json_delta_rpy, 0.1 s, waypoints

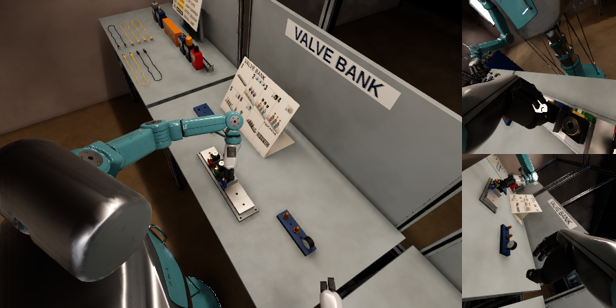R 481 -260 172, 50 18 -85, 45 78 44, 30, tips 15 24 125, 24 69 125, 6 69 125. L 460 271 108, 0 0 -100, 49 87 0, 18, tips 16 -31 124, 24 -63 125, 6 -63 125. Base. Camera 182 -229 977, 30 53 -79, 87 -49 0

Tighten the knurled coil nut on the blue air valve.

{"right": {"position": {"x": -0.1, "y": -0.2, "z": -0.1}, "rotation": {"roll": 0.0, "pitch": 0.6, "yaw": -0.3}, "grip": 0.32, "thumb": {"thumb_x": -0.4, "thumb_y": -0.2, "thumb_z": -0.4}, "index": {"index_x": -0.3, "index_y": 0.3, "index_z": 0.1}}, "left": {"position": {"x": -0.8, "y": -0.5, "z": 0.5}, "rotation": {"roll": 0.1, "pitch": 0.2, "yaw": 5.1}, "thumb": {"thumb_x": 0.0, "thumb_y": 1.1, "thumb_z": 0.0}, "index": {"index_x": 0.0, "index_y": -0.9, "index_z": 0.0}, "middle": {"middle_x": 0.0, "middle_y": -1.0, "middle_z": 0.0}}, "base": {"forward": -0.1, "left": 0.1, "turn_left": 0.0}}
